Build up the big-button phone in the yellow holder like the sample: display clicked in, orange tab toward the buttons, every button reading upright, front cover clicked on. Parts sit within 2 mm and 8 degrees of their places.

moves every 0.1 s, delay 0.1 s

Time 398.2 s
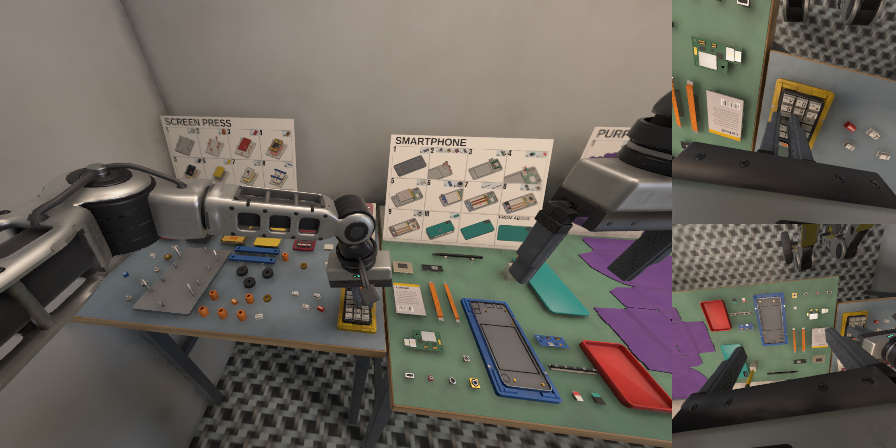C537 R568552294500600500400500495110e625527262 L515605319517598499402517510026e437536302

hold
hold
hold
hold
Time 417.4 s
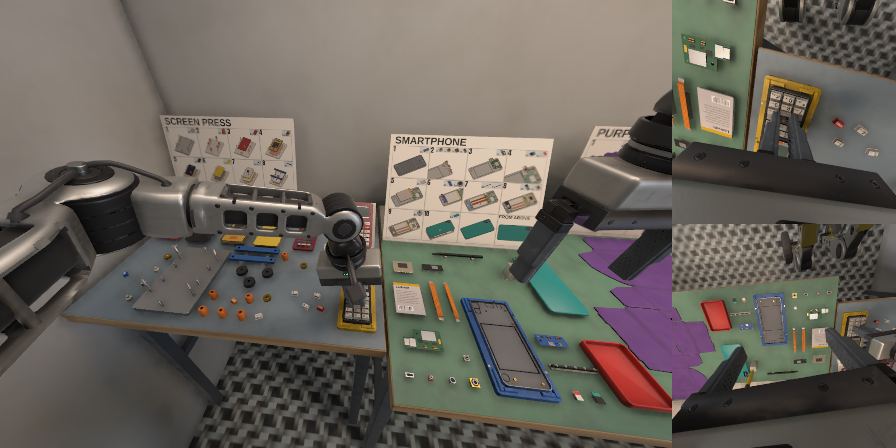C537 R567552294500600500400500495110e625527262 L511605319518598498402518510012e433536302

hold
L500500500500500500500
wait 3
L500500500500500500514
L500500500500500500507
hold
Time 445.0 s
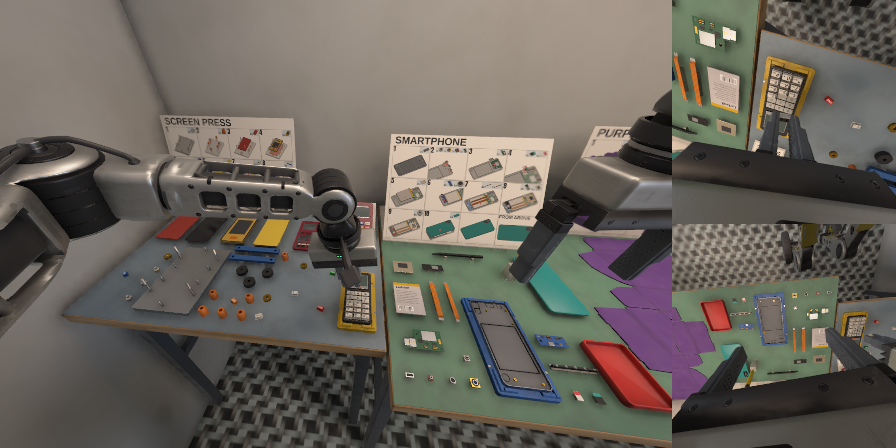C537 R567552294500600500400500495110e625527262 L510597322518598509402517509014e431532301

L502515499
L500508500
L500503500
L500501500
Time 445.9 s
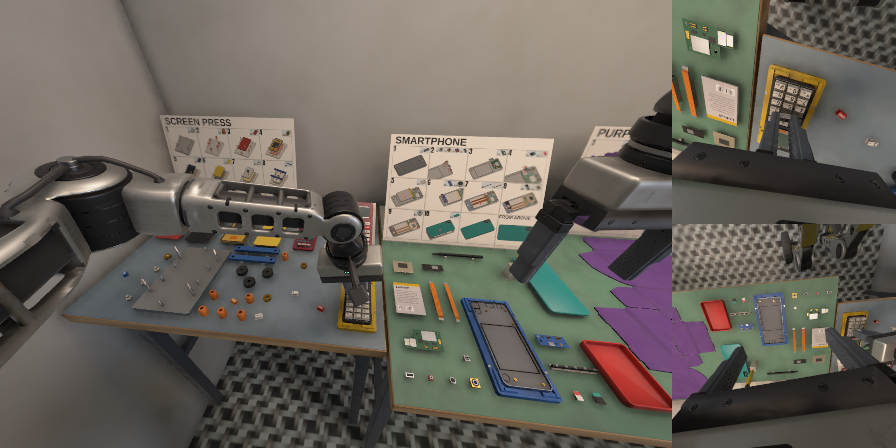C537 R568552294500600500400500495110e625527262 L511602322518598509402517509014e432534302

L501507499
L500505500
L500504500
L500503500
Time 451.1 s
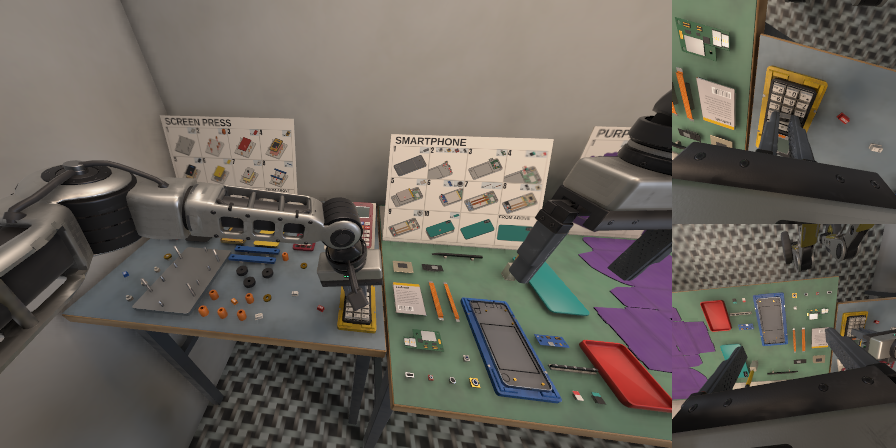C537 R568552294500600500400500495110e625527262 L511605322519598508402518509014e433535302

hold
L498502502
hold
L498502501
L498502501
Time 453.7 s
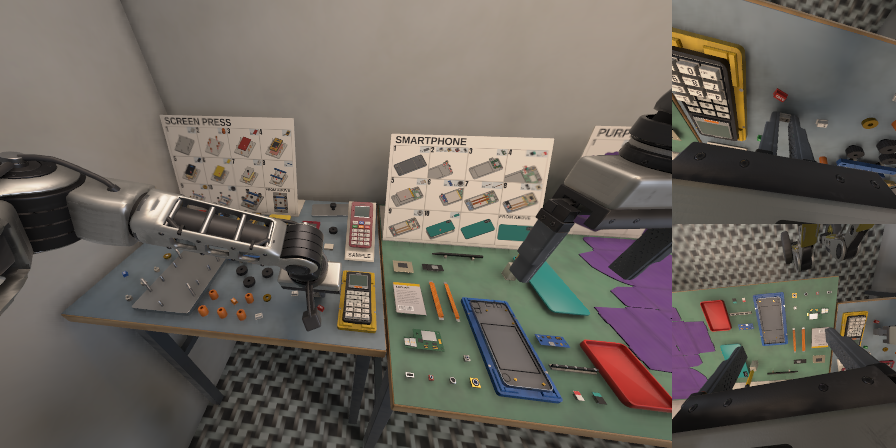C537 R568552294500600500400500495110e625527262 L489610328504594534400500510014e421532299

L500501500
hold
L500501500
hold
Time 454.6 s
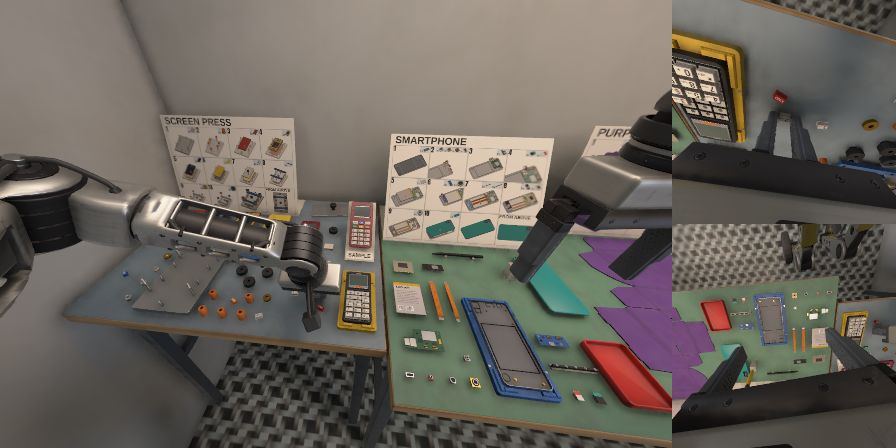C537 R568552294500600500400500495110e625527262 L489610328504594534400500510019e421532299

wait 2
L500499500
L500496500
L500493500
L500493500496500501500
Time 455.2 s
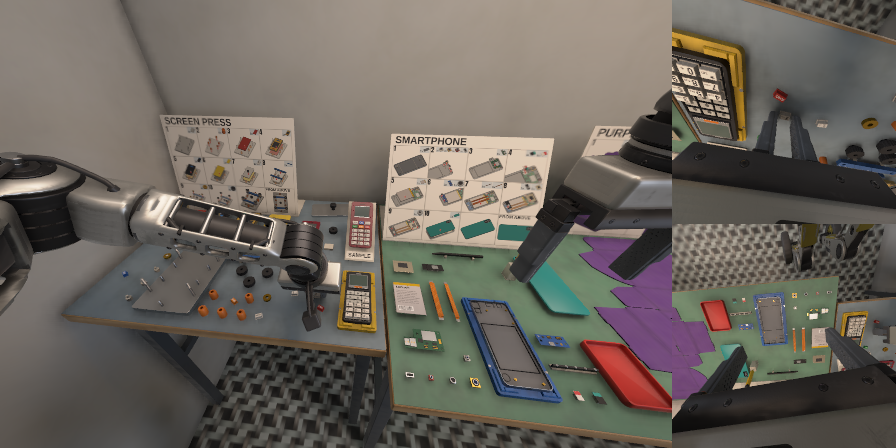C537 R568552294500600500400500495110e625527262 L489609328504594534400500510019e421532298

L499495500493500501500
L499496500493500501500
L500497500495500501500
Le504495501
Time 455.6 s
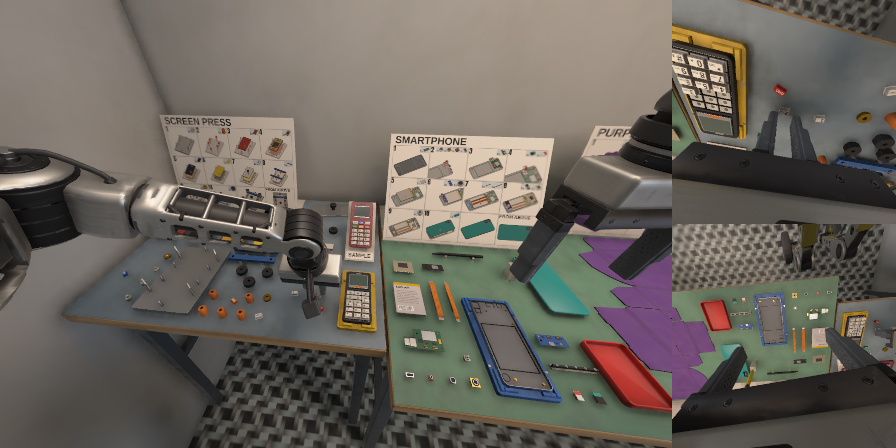C537 R568552294500600500400500495110e625527262 L489607328502597526400500510019e421531298

L500500500499500500500
L500500501
hold
hold
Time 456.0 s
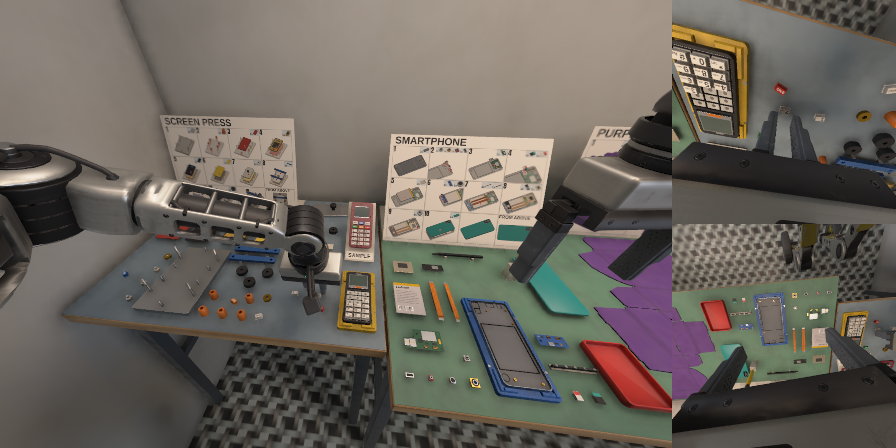C537 R568552294500600500400500495110e625527262 L489607328502597524400500510019e422530299

hold
L500504500
L500507501
L500507501
L500505500
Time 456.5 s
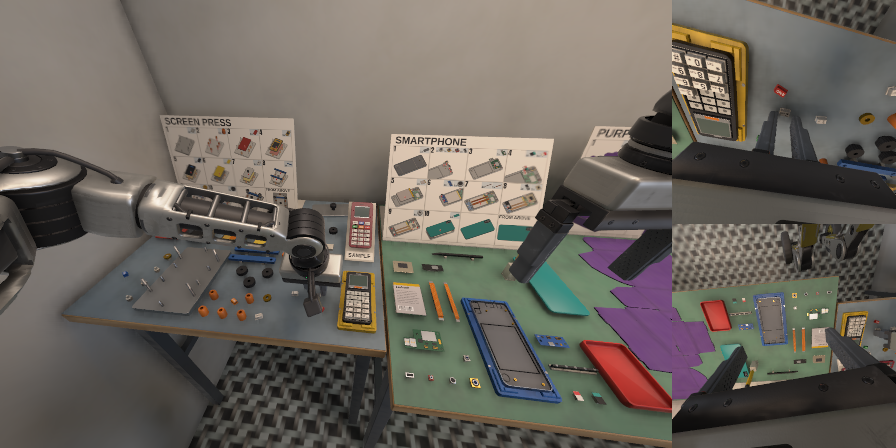C537 R568552294500600500400500495110e625527262 L489609329502597524400500510019e422531299

hold
L500501500
L500501500
hold
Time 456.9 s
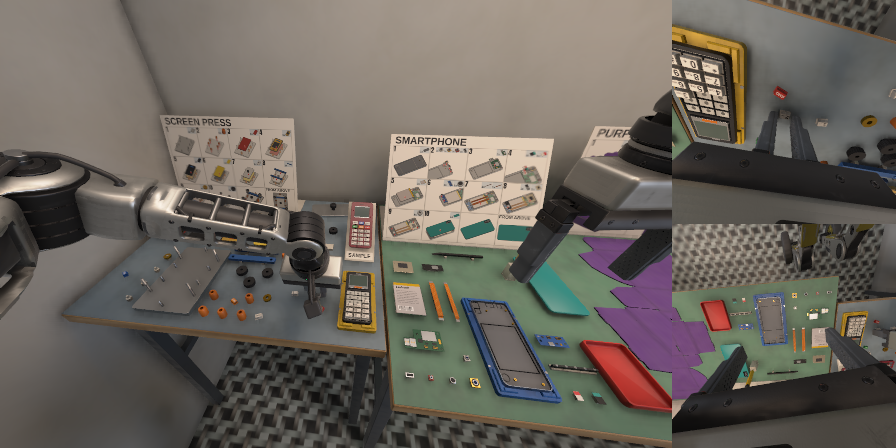C537 R568552294500600500400500495110e625527262 L489610329502597524400500510019e422531299

hold
hold
L500500500500500500492
hold
L500500500500500500494
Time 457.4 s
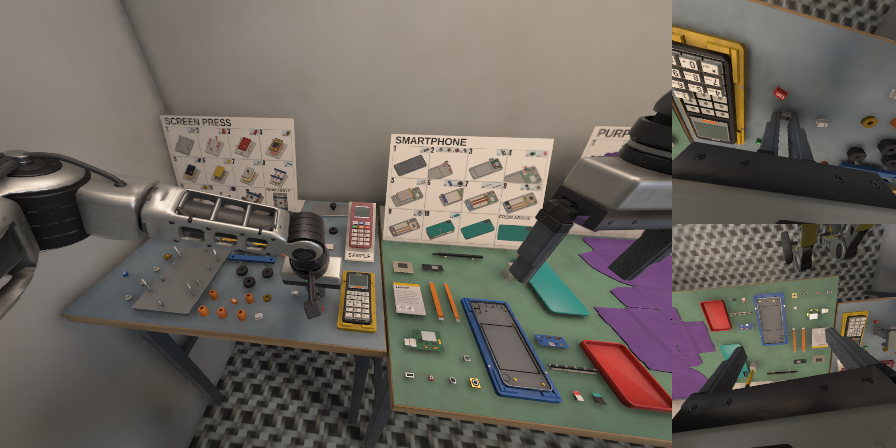C537 R568552294500600500400500495110e625527262 L489610329502597524400500510013e422532299

hold
hold
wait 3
L501495499
L502487499
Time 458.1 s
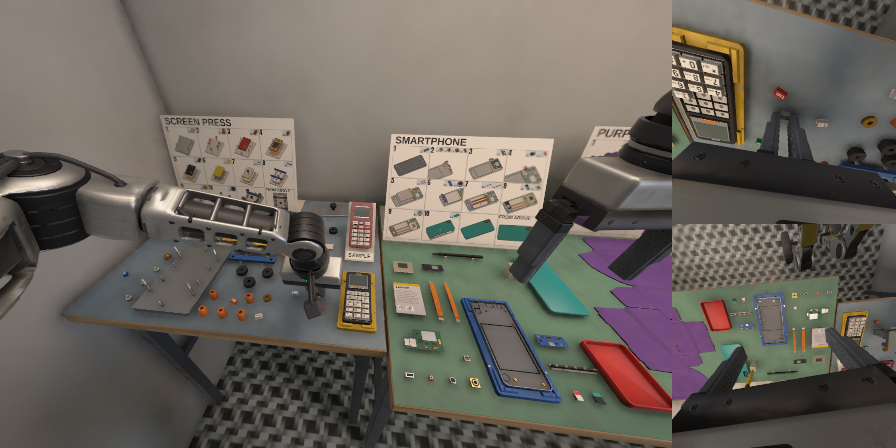C537 R568552294500600500400500495110e625527262 L489609328502597524400500510012e422531299

L509481497497500498500
L522479492492501496500
L533484489488501494500
L538492488487501493500
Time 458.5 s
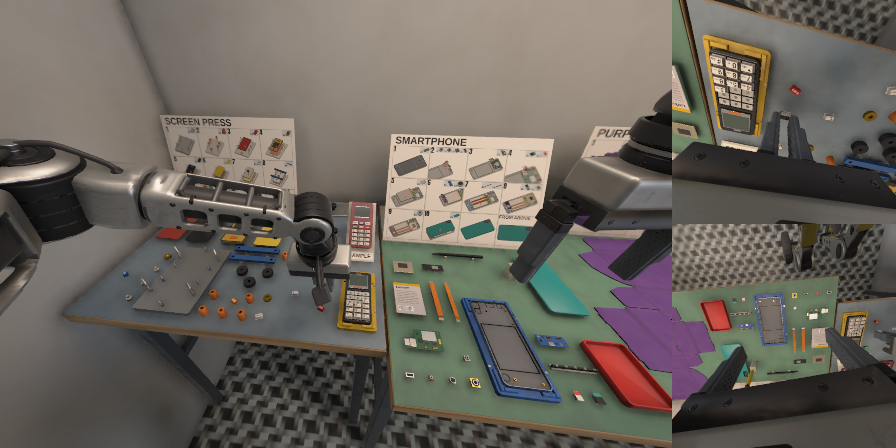C537 R568552294500600500400500495110e625527262 L498601326508599514401507510012e426530300

L534498489488501493500
L528500492491501494500e516506503
L519502495494500496500e511505502
L510504498497500498500
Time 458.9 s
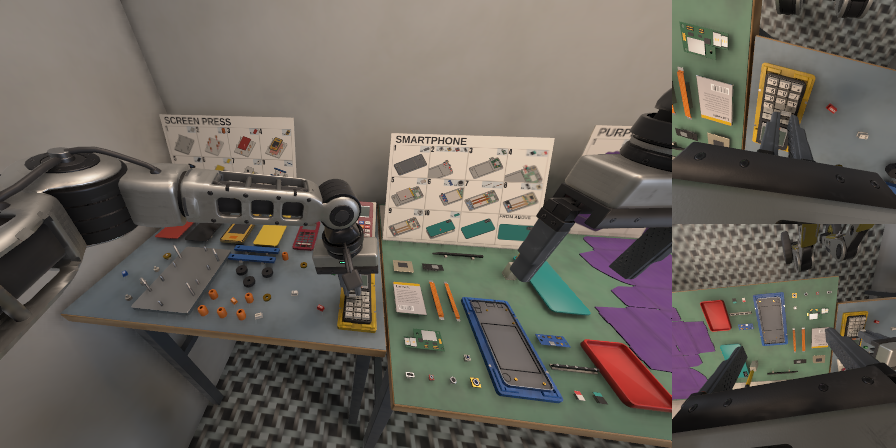C537 R567551294500600500400500495110e625526262 L510601322516599499402516509012e433533302

L504504500499500499500
L501503501
L500501501
hold
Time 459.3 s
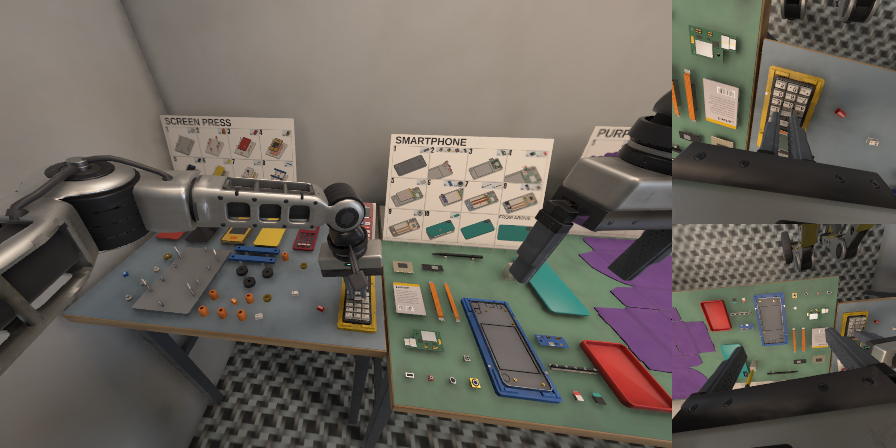C537 R568552294500600500400500495110e625527262 L511602322517599499402517509012e434534302

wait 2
L500503499
L501506499
L501507499
L501506500
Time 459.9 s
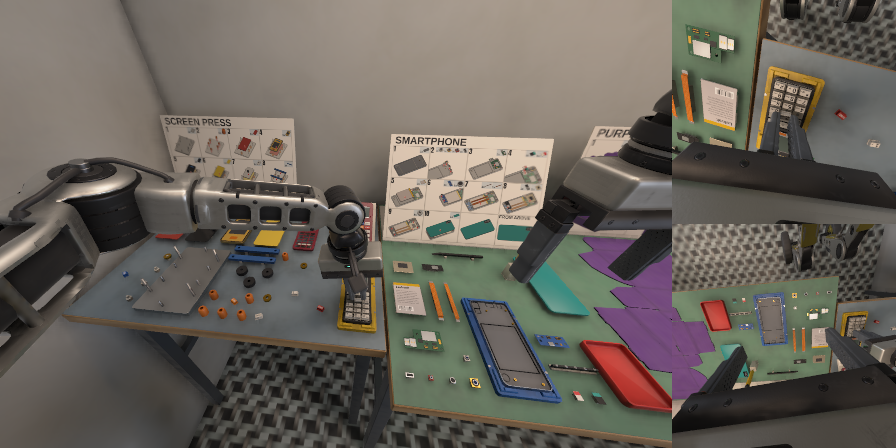C537 R568552294500600500400500495110e625527262 L511604322517599499402517509012e434535302

L500504500
L500502500
L499501501
L499501502
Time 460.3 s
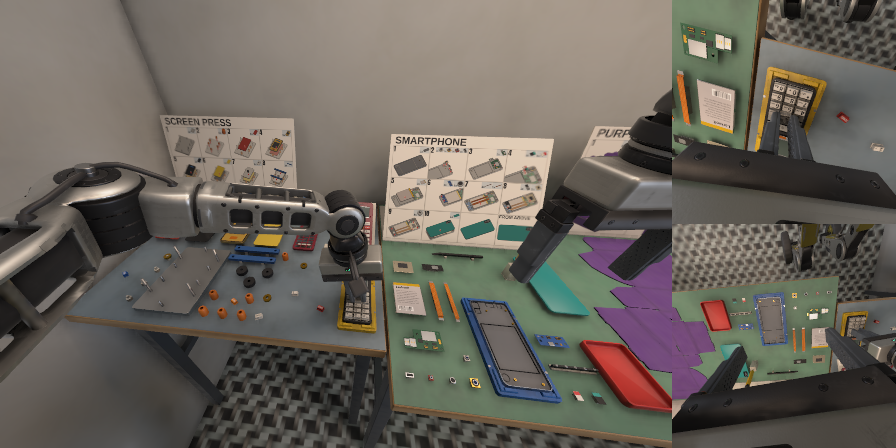C537 R568552294500600500400500495110e625527262 L512605322517598499402517509012e435536302

hold
L499501501
hold
hold
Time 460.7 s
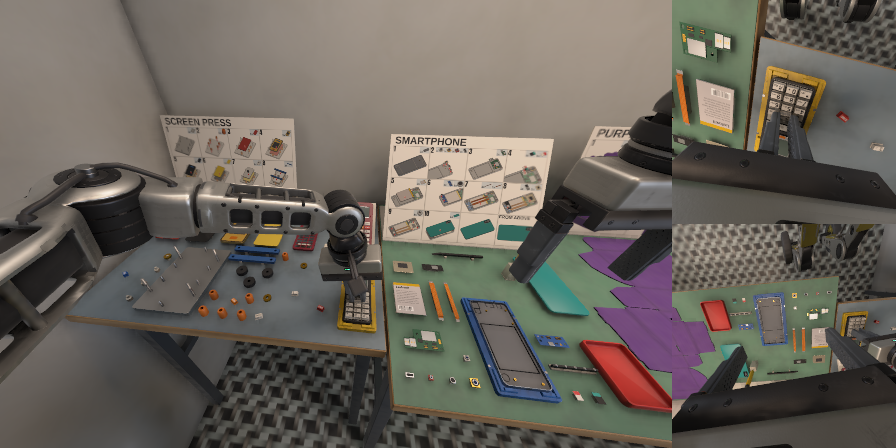C537 R568552294500600500400500495110e625527262 L511605322517598498402517509012e434536302

hold
hold
hold
L499501501500500500514
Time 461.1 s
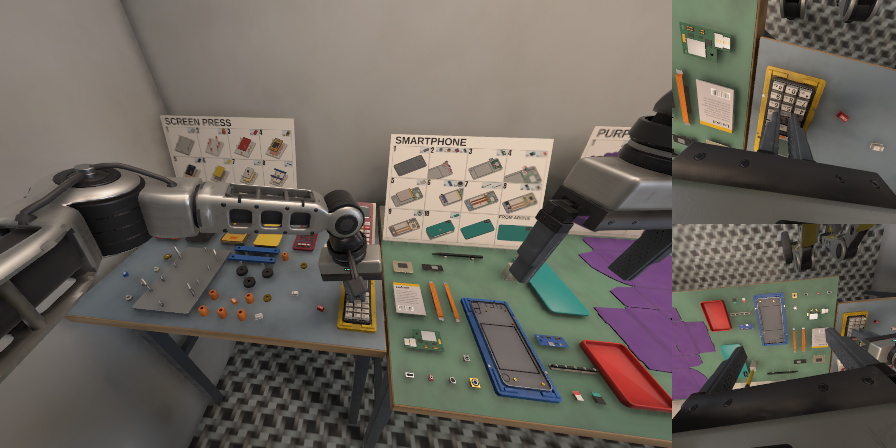C537 R568552294500600500400500495110e625527262 L511605322517598498402517509012e434536302

L499501501500500500507
hold
hold
hold
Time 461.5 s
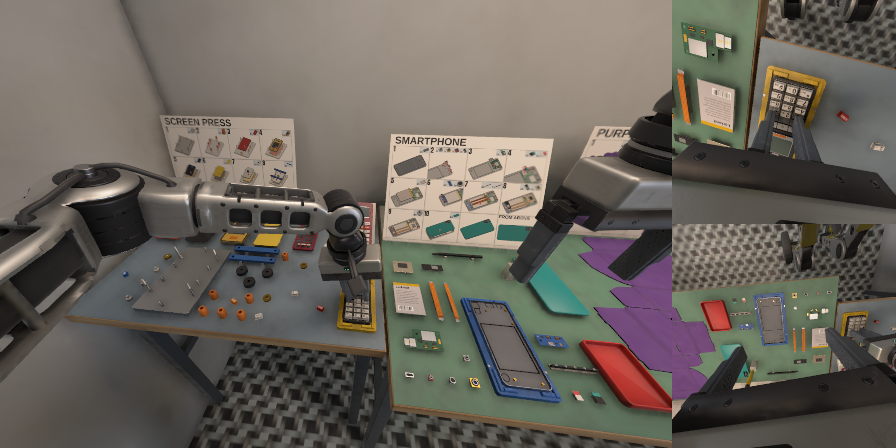C537 R567552294500600500400500495110e625527262 L511605322518598498402518509025e434536302

L499501500500500501504
hold
hold
hold
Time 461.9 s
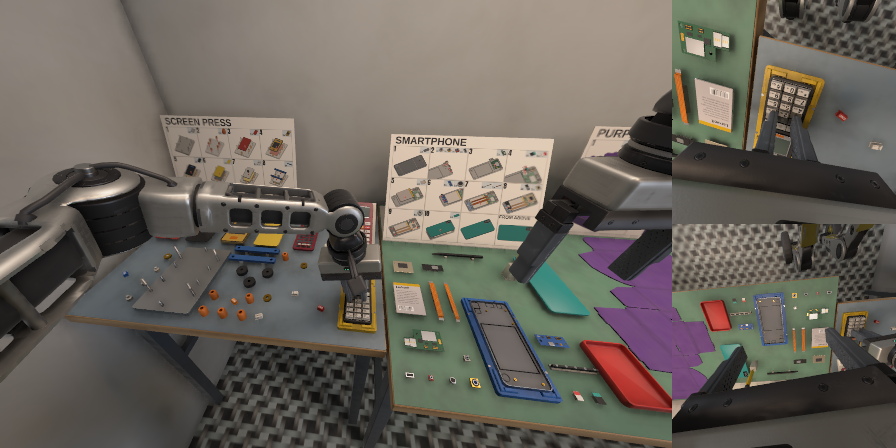C537 R568552294500600500400500495110e625527262 L511605322517599498402517509020e435536302

hold
L501499500
L501497501
L495494502501499500500
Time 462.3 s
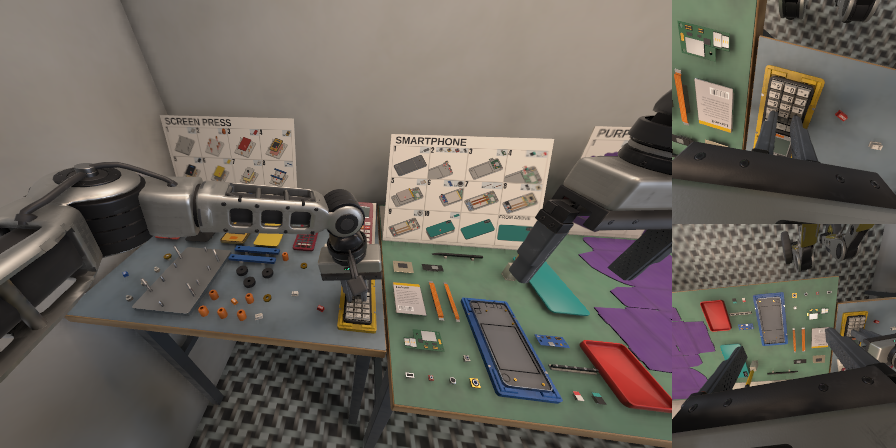C537 R568552294500600500400500495110e625527262 L511605322517599498402517509019e435536302

L484491503503498501500
L469493507506496504500
L453498511510493506500e468484492
L447500513511492507500e466484490
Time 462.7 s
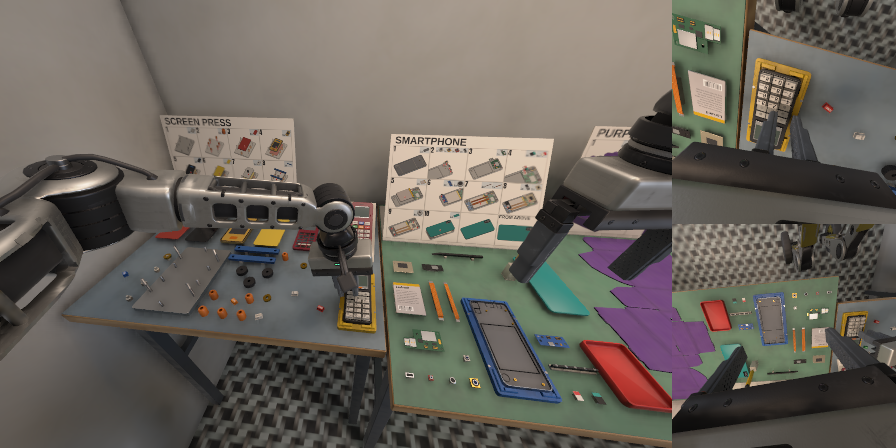C537 R568552294500600500400500495110e625527262 L501602325513599506401512506020e425531300

L450499512510492507500e469489489
L458499510508493506500e476491490
L465500508507495505500
L475502505505496504500
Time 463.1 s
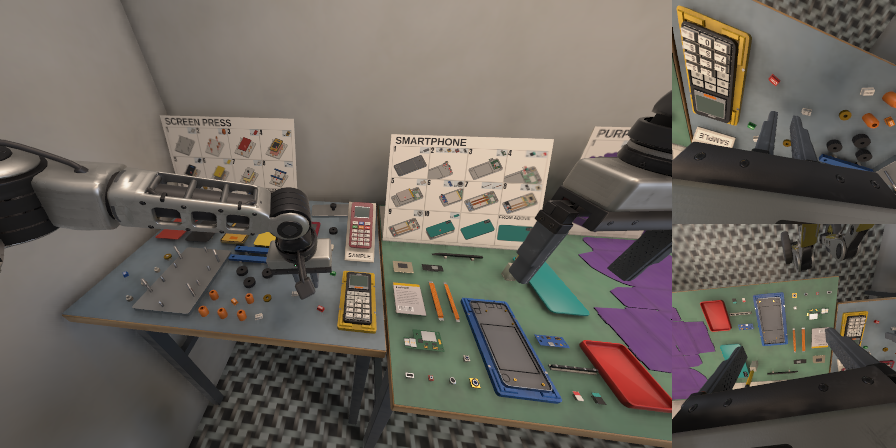C537 R568552294500600500400500495110e625527262 L481602329502598521400503496020e413527295

L487505502
L495505500
L498503500500500501500
hold
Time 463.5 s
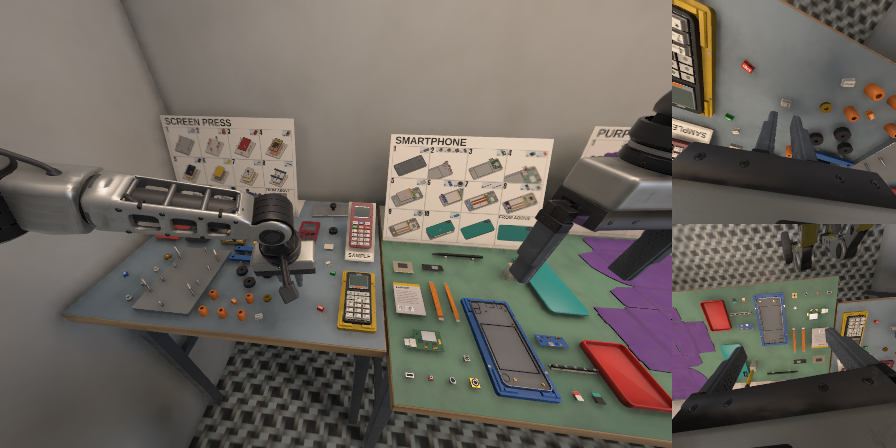C537 R568552294500600500400500495110e625527262 L476603330499597524400501493019e411528294

hold
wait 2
L500501500
L501504500
L501506499
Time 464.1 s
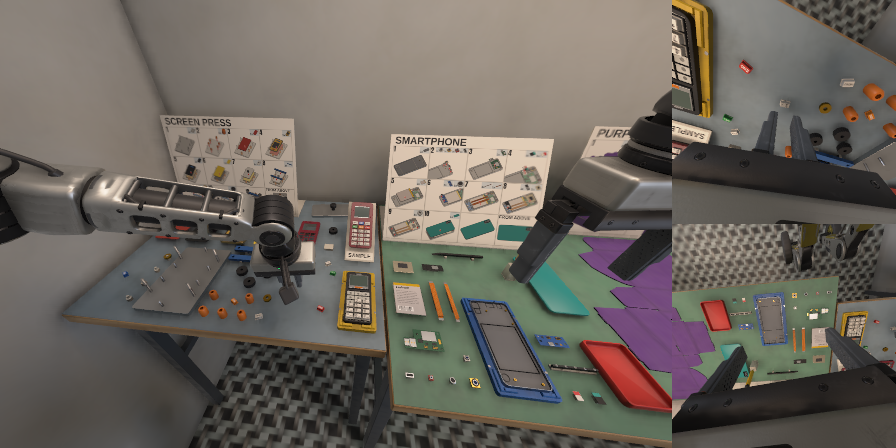C537 R568552294500600500400500495110e625527262 L475604330498597524400500493019e412528294

L501505499
L500505500
L500505500
L500505500
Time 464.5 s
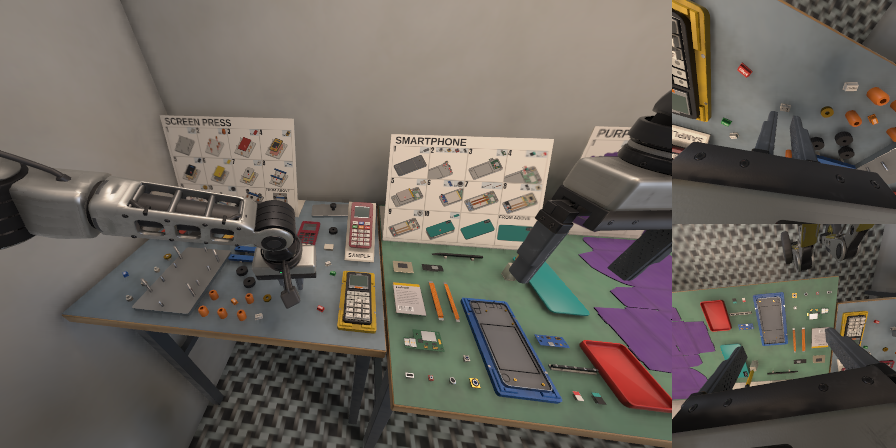C537 R568552294500600500400500495110e625527262 L476606330498597524400500493019e412529295

L500506500
L500506500
L500506500
L500505500
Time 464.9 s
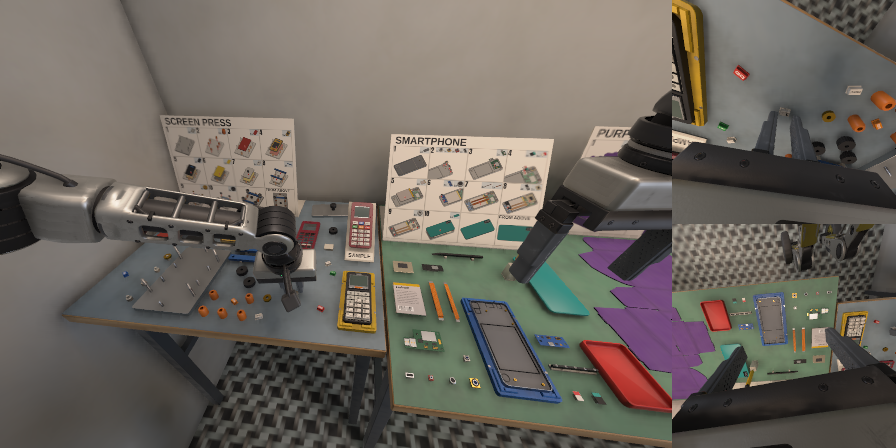C537 R568552294500600500400500495110e625527262 L476609330498597524400500493019e412531295

L500503500
hold
hold
L500500500500500500492
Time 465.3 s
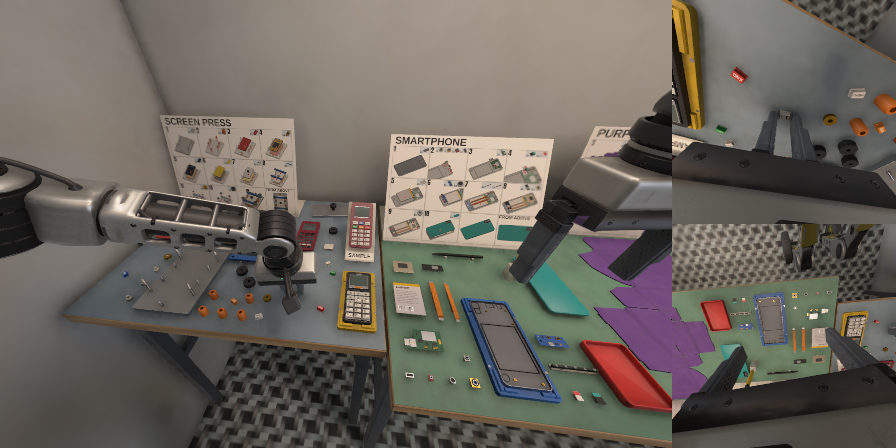C537 R568552294500600500400500495110e625527262 L476610330498597524400500493019e413531295

hold
L500500500500500500494
hold
hold
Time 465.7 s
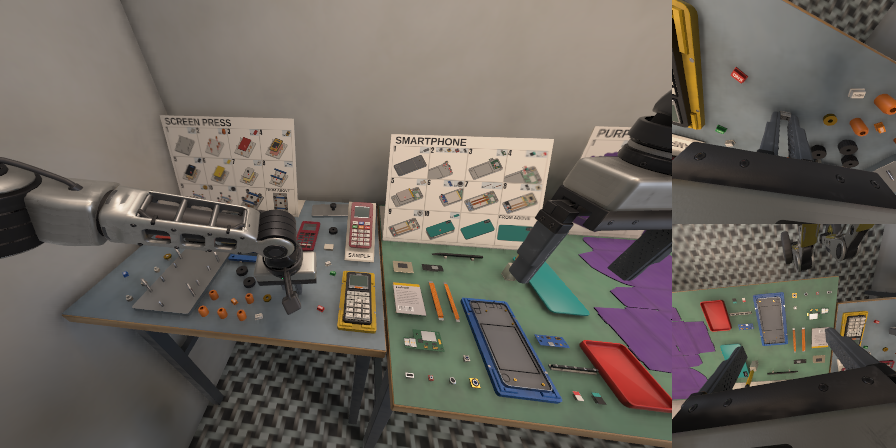C537 R568552294500600500400500495110e625527262 L476610330498597524400500493012e413531295

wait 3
L500497501
L501488500
L505480498
L522480494495504496500e508491503
L541485489490508493500e519496508
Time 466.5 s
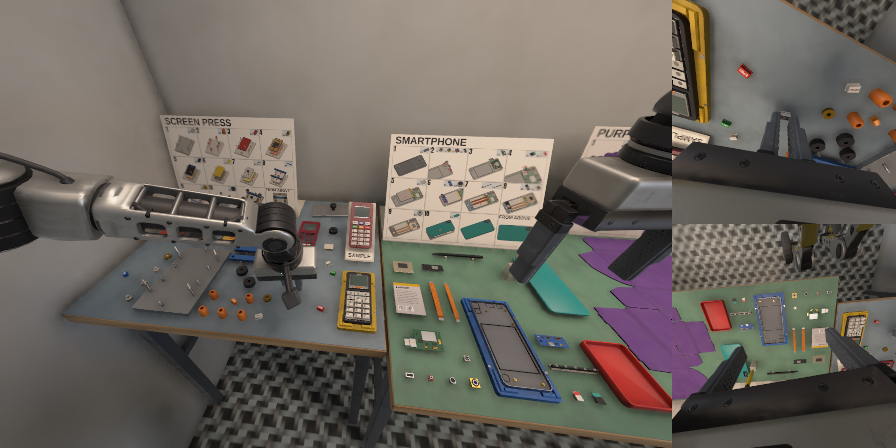C537 R568552294500600500400500495110e625527262 L477605329498597524400500493012e412529295

L550492488488509492500e527504511
L551498488488509492500e530509511
L544501489490507493500e527513509
L534502490493505495500e521512506
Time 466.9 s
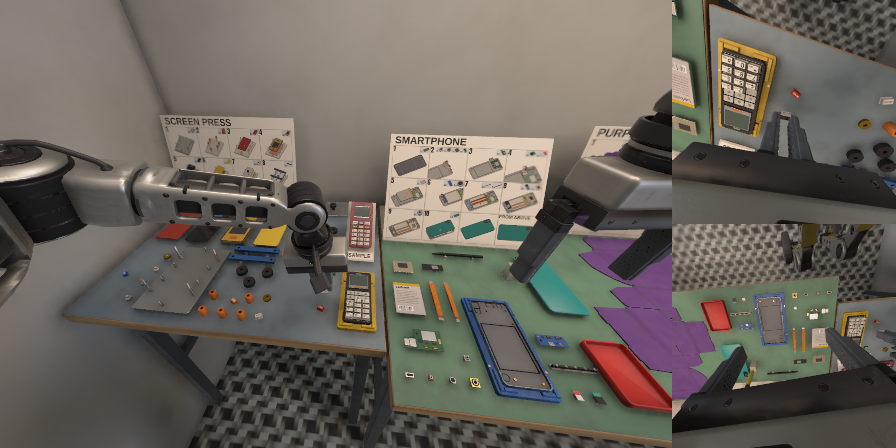C537 R567552294500600500400500495110e625527262 L496601325511599507401511505012e423530299

L521504494495503497500e513508503
L510505498498502498500
L504503500499501499500
hold
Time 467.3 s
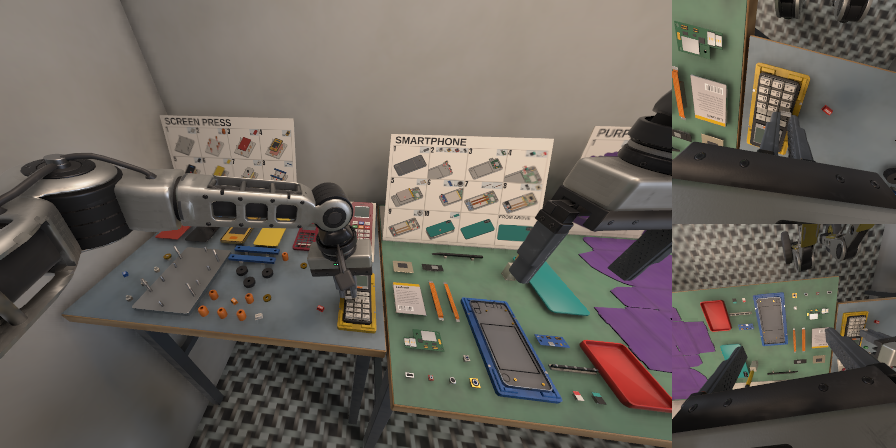C537 R568552294500600500400500495110e625527262 L507603322517599499402517509012e430534301

hold
L500500500
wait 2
L501503500
L501505500
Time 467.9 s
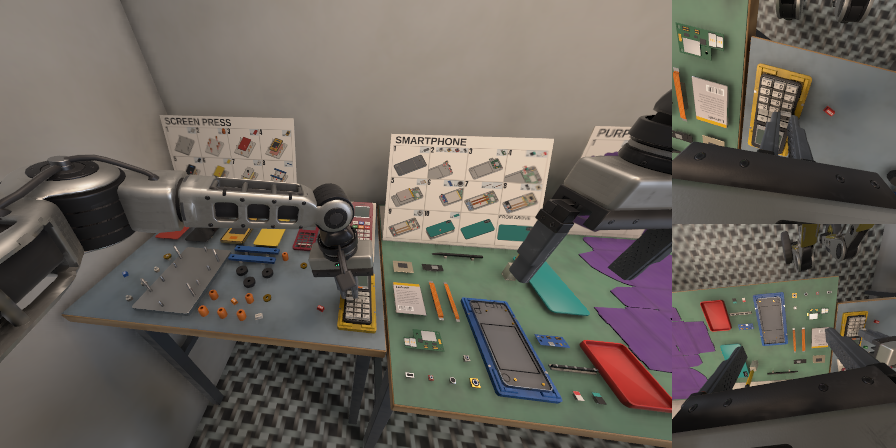C537 R568552294500600500400500495110e625527262 L507603322517599498402517509012e431534301

L500506500
L500505500
L500503500
hold
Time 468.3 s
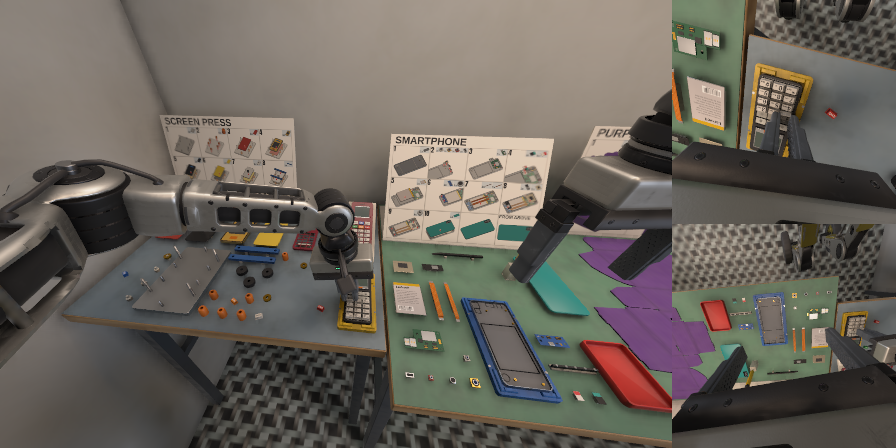C537 R568552294500600500400500495110e625527262 L507605322517599498402517509012e431535301

L499501501
L499501502
L498500502
hold
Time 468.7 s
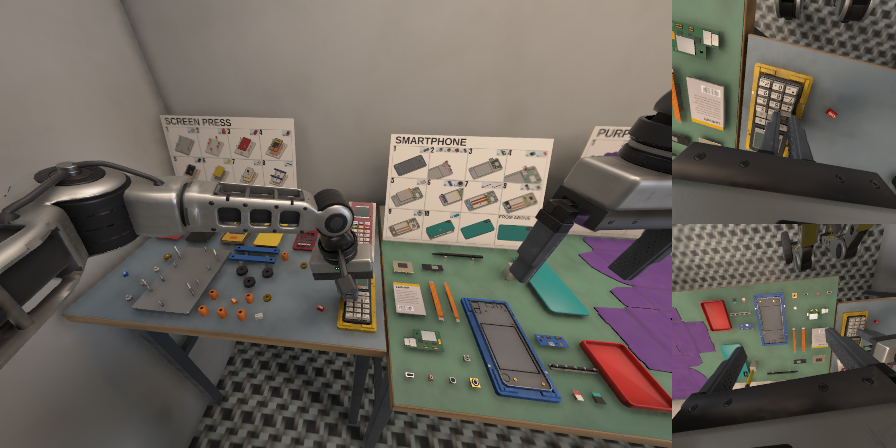C537 R568552294500600500400500495110e625527262 L507605323517598498402517509012e431536301

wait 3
L499500501
hold
hold
L499500501501500500514
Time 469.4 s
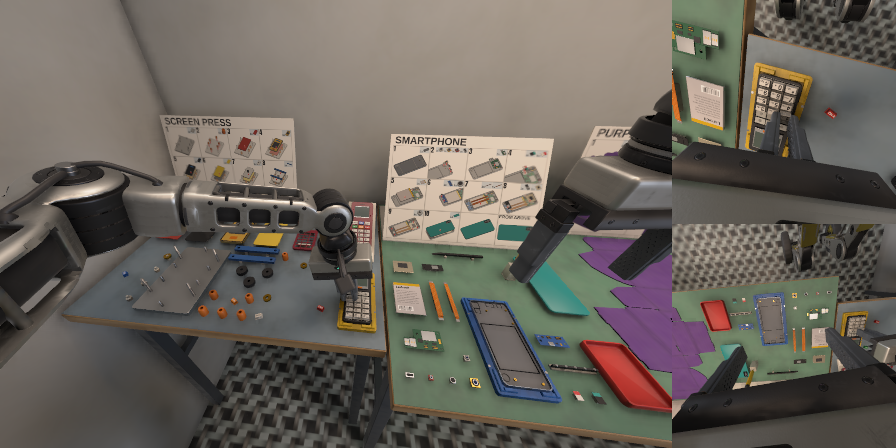C537 R568552294500600500400500495110e625527262 L507605322517598498402517509012e431536301

L499500501501500500507
hold
hold
hold
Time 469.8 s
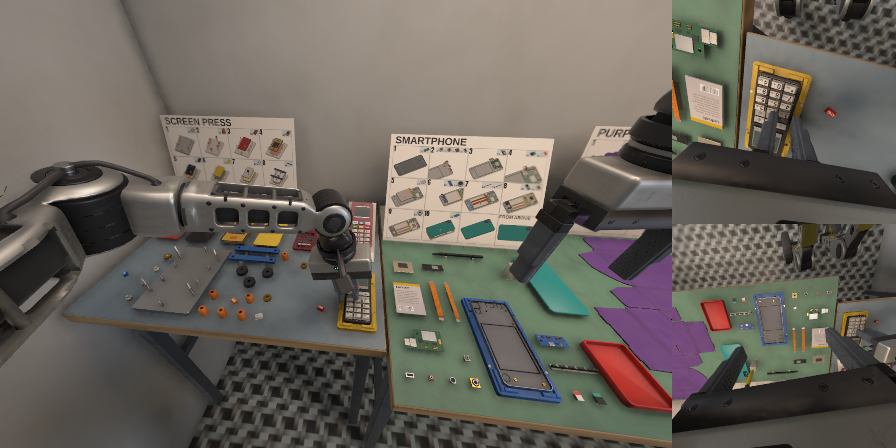C537 R568552294500600500400500495110e625527262 L507605323517598499402517509019e430535301

hold
hold
L501500500
L501498500
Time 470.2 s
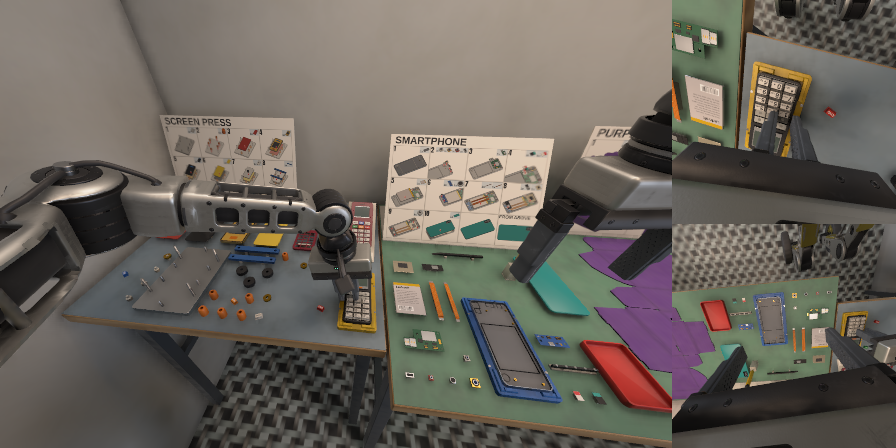C537 R568552294500600500400500495110e625527262 L507605323517598499402517509019e430535301

L500496500
L496494499501502501500
L490492498505507503500
L482493498510513504500
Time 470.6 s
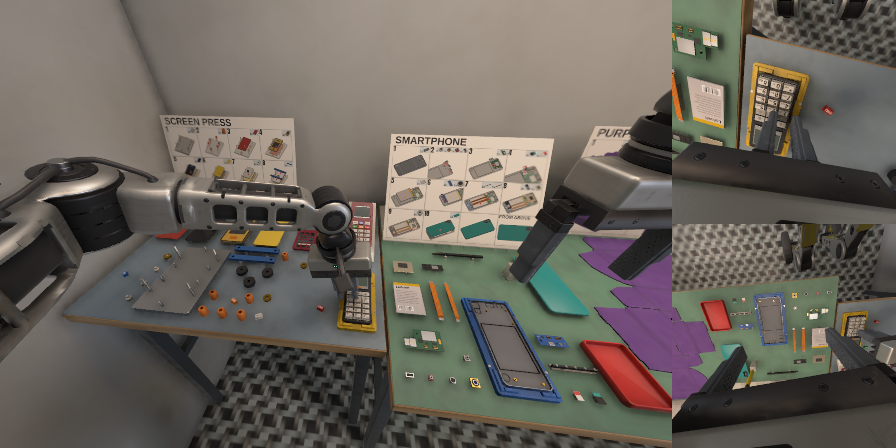C537 R568552294500600500400500495110e625527262 L506603322516599500402516512019e430534301

L474497498514519505500
L473500497515520505500e478485493
L478500497513516504500e480487493
L485501498509511502500
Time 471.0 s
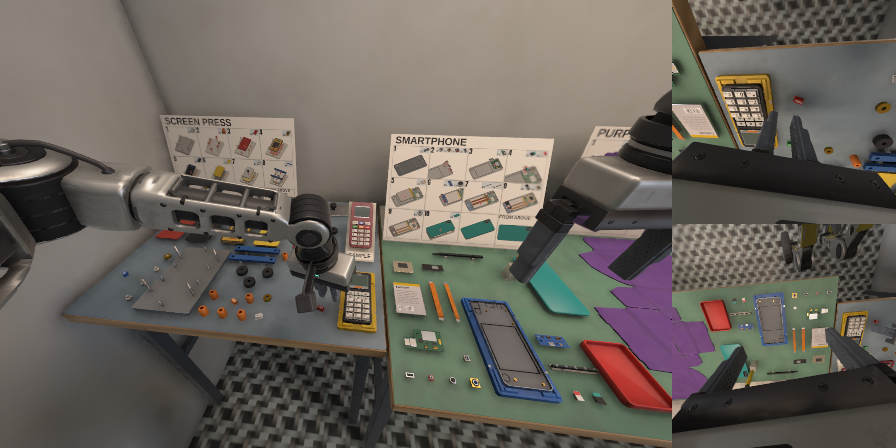C537 R568552294500600500400500495110e625527262 L494602321511598518409502542019e420528298

L492504499504505501500
L496505500
L499504500
hold
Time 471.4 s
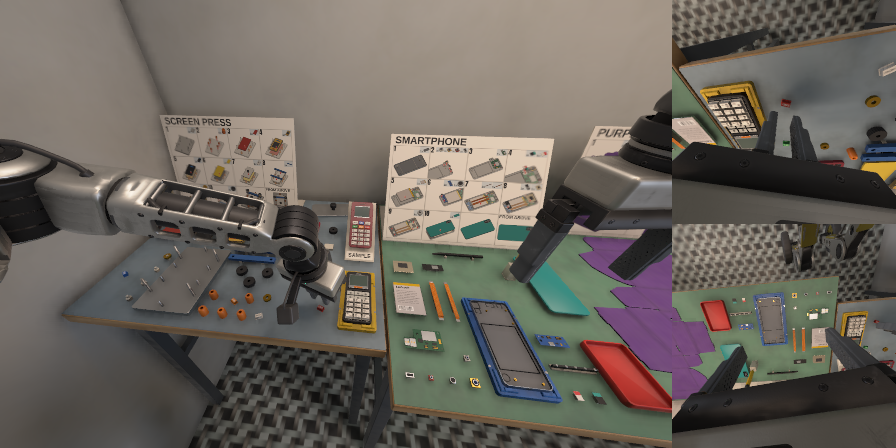C537 R568552294500600500400500495110e625527262 L492603321511597521411500546019e418528297

hold
L500500499
hold
hold
hold
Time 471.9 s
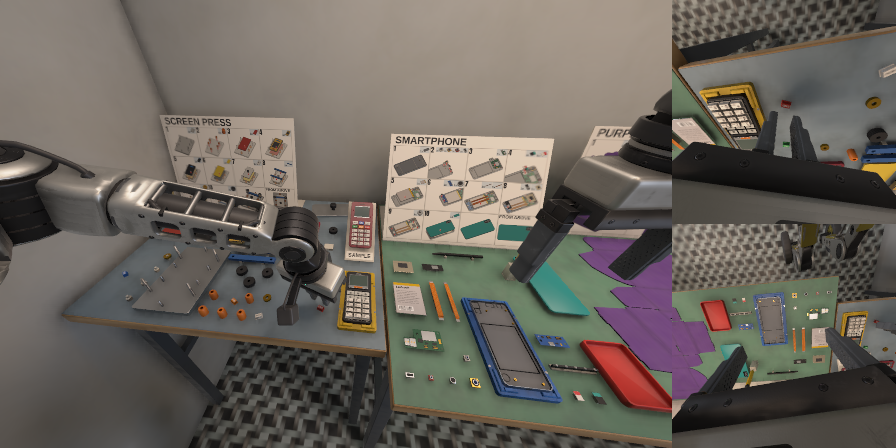C537 R568552294500600500400500495110e625527262 L492604320511597521411500546019e418528297

L499500500
L499500498
L500502498500501500500
L500503499
L500505500
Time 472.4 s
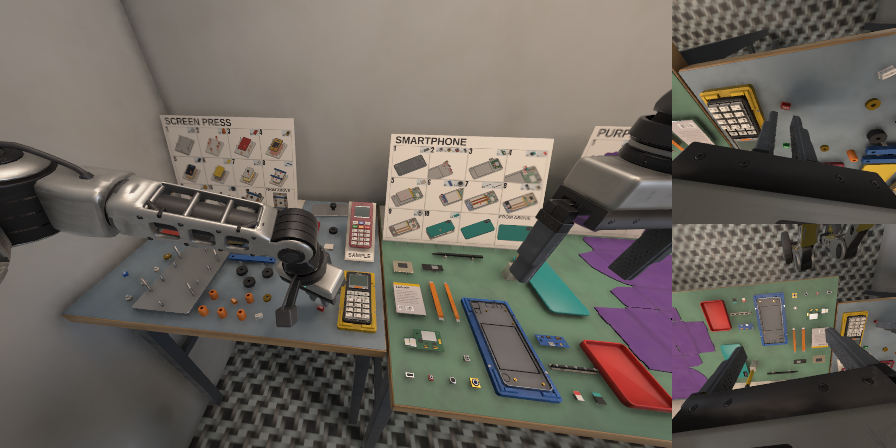C537 R568552294500600500400500495110e625527262 L492604320511597521412500547019e418529297

L501505500
L501506500
L500506500
L499506500
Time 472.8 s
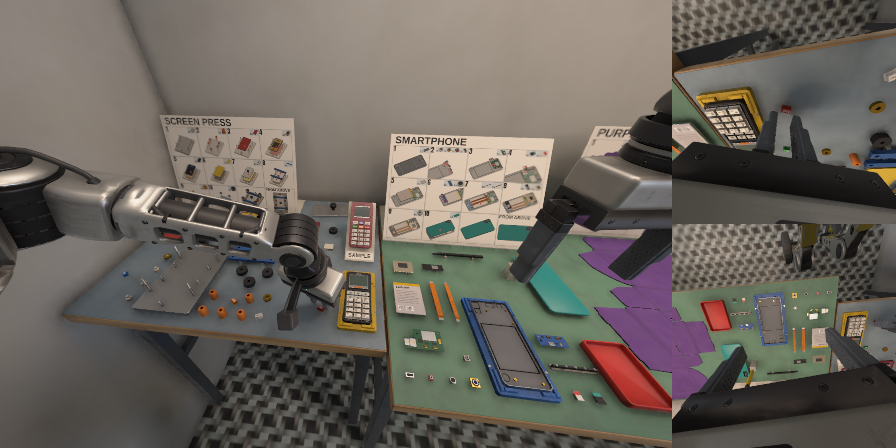C537 R567552294500600500400500495110e625527262 L492606320511597521412500547019e418530297

L500505500
L500505500
L499506500
L499506500
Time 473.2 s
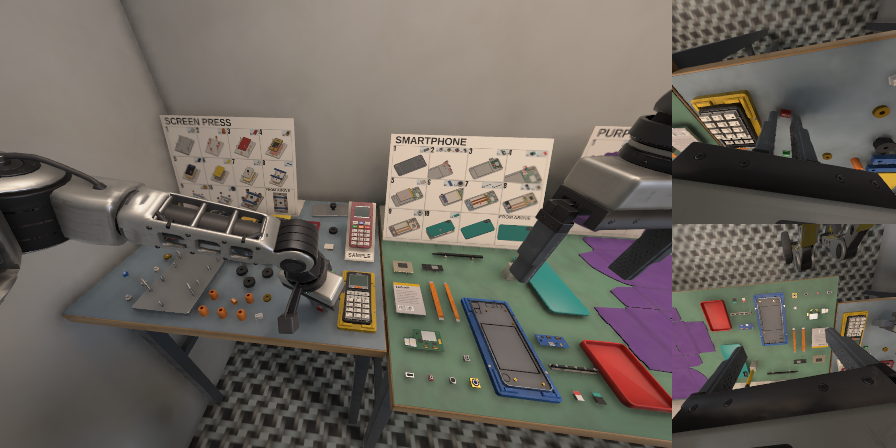C537 R568552294500600500400500495110e625527262 L492609320511597521412500547019e419532298

L499503500
hold
hold
L500500501500500500492
hold
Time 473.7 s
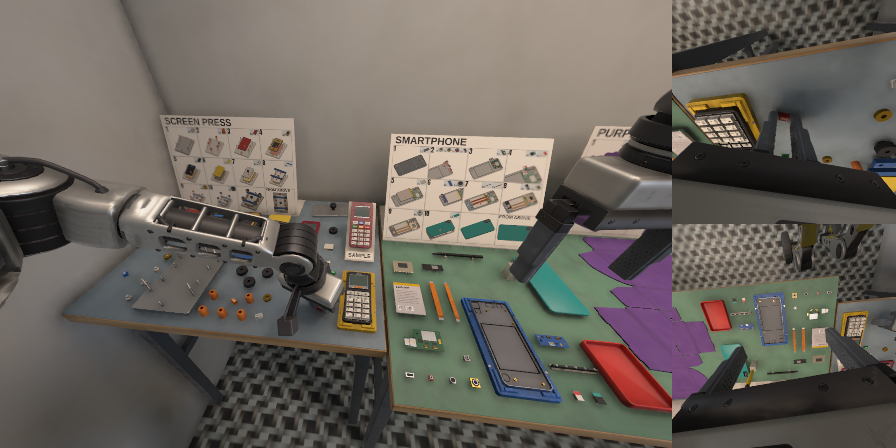C537 R568552294500600500400500495110e625527262 L492610320511597521412500547019e418532298

L500500500500500500494
hold
L500500500500500500495
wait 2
L500499500
L500498500
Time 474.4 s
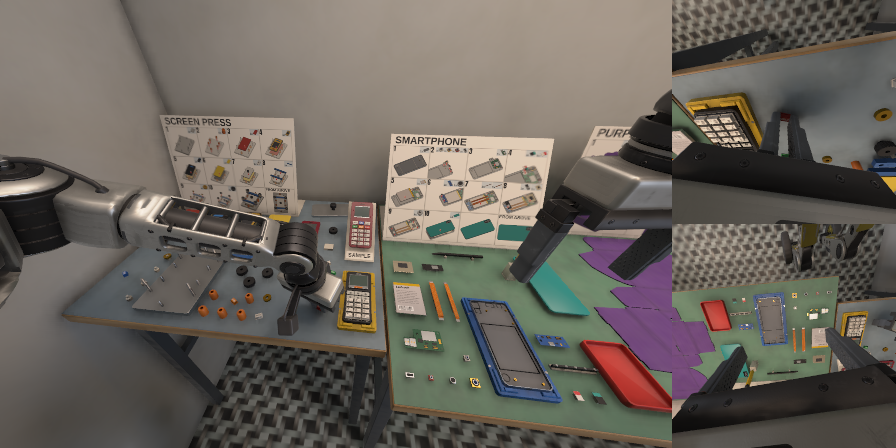C537 R568552294500600500400500495110e625527262 L492610320511597521412500547012e418532298

L500491500
L502484500500499500500
L514481502495494499500
L530483505490488498500
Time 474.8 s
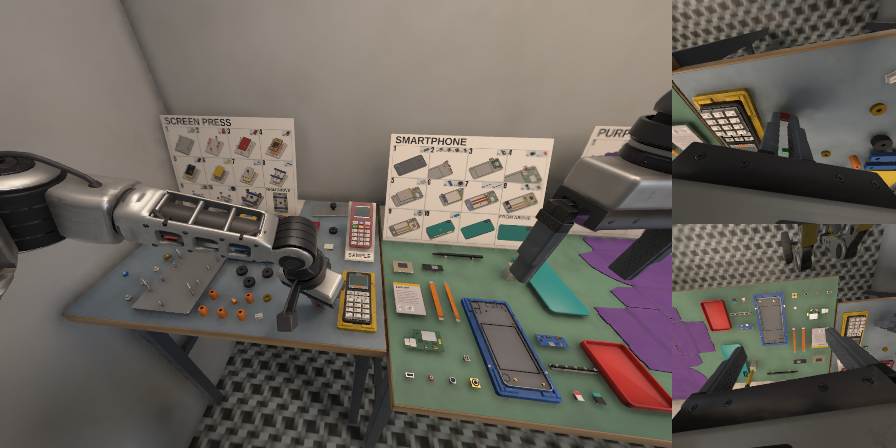C537 R568552294500600500400500495110e625527262 L493605320511597521411501545012e420530298

L540488506487484497500e539502511
L543495505486482496500e539506509
L537498504488484495500e533507506
L529499503491487495500e522508503
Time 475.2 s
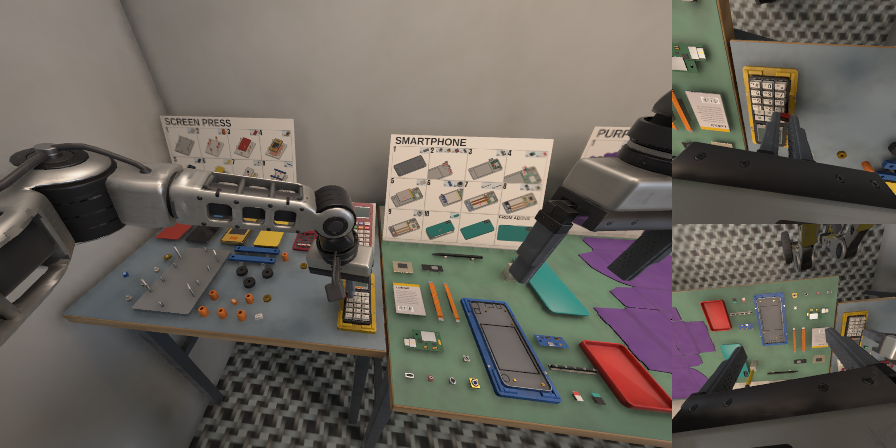C537 R568552294500600500400500495110e625527262 L510601323513599504403512521012e436532302

L518501502495492497500e512507501
L509504501498496498500
L502504501499498499500
L500502500
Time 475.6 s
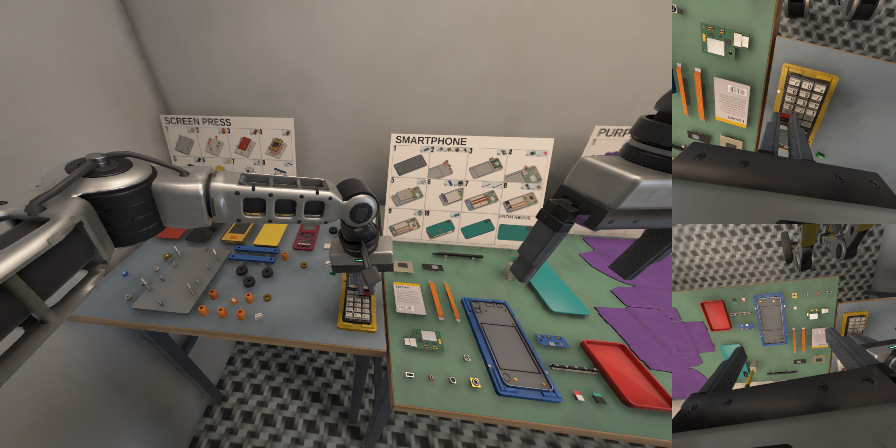C537 R567552294500600500400500495110e625527262 L516601324517599499402517510012e439534302

L499501500
hold
hold
L499504499
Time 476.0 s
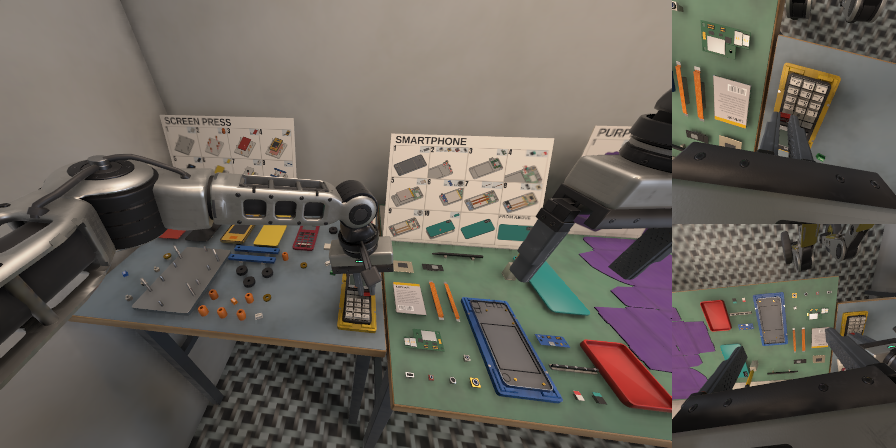C537 R567552294500600500400500495110e625527262 L516602324517598498402517509012e439534302

L498507499
hold
L500502500
L500502500
